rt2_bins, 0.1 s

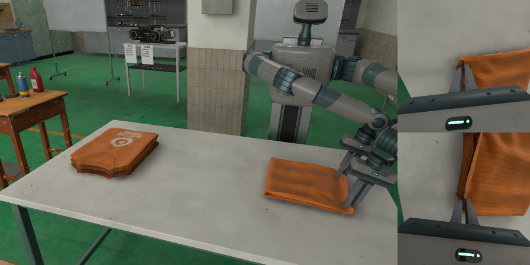R 515 193 21, 1 -25 -97, -1 -97 25, 9. L 714 186 22, 1 -25 -97, -1 -97 25, 8. Base. Camera 1584 -108 627, -88 -25 -41, -28 96 1

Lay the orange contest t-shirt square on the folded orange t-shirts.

0 128 128 128 128 128 128 246 128 128 128 128 128 128 246 128 128 128
